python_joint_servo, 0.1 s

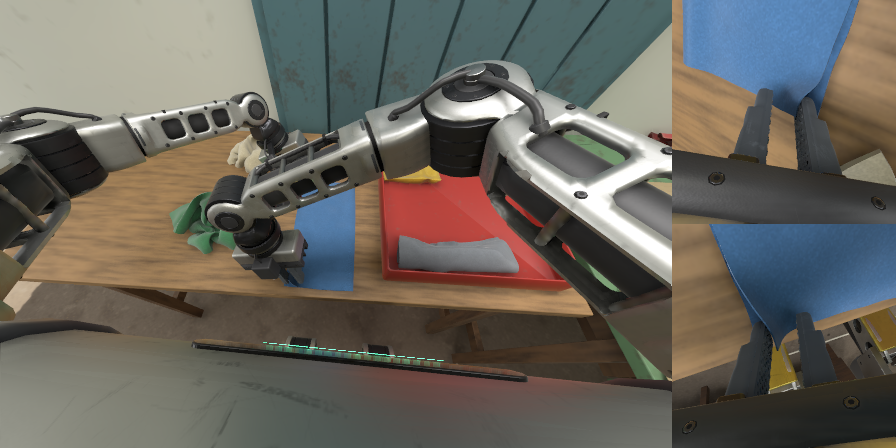R joints 85 -19 -113 83 99 -81 99, 251 107 827, -13 -24 -96, 5 -97 24, 21. L joints 70 35 -86 74 100 -61 -148, 522 119 828, 2 -47 -88, -3 88 -47, 19. Torso joints 410. Base. Head 5 58. Camera 108 6 1269, 53 5 -85, 9 -100 0
right.servo_j([1.488, -0.333, -1.966, 1.457, 1.720, -1.407, 1.732])
right.gripper.move(0.021)
left.servo_j([1.215, 0.617, -1.499, 1.284, 1.744, -1.064, -2.580])
left.gripper.move(0.019)
torso.move(0.410)
base.move(0.000, 0.000, 0.000)
head.move(0.088, 1.011)

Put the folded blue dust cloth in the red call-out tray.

right.servo_j([1.478, -0.339, -1.905, 1.442, 1.706, -1.469, 1.734])
right.gripper.move(0.018)
left.servo_j([1.233, 0.665, -1.487, 1.311, 1.763, -1.095, -2.595])
left.gripper.move(0.022)
